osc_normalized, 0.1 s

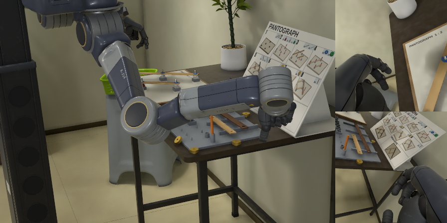R 359 -522 134, 6 30 -95, 70 67 26, 16, tips 18 25 107, 17 68 108, 6 43 74, -10 40 66, -22 39 60. L 476 539 137, 0 0 -100, -99 -15 0, 64, tips 17 -2 124, 19 -97 125, 4 -65 117, -10 -40 66, -21 -39 59. Base. Camera -366 -1539 629, 40 86 -33, 90 -44 -6

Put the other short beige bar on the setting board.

[0.000, 0.000, 0.000, 0.000, 0.000, 0.000, 0.66, 0.000, 0.000, 0.000, 0.000, 0.000, 0.000, 0.000, 0.000, 0.000, 0.000, 0.000, 0.000, 0.000, 0.000, 0.000, 0.000, 0.000, 0.000, 0.000, 0.000, 0.000, -1.00, -0.014, 0.002, -0.003, 0.015, 0.011, 0.004, 0.010, 0.026, -0.005, 0.000, 0.000, 0.000, 0.000, 0.000, 0.000, 0.000, 0.000, 0.000]
